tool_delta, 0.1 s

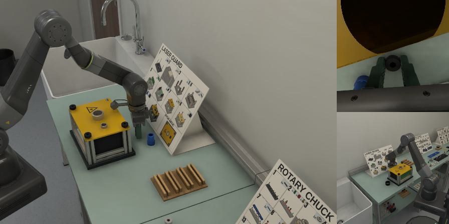R -134 1027 1337, -1 100 0, -20 0 98, 25. Base. Camera 1923, -1 57 82, 100 1 0

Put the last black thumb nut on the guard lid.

R500499472500500500475 B500500500
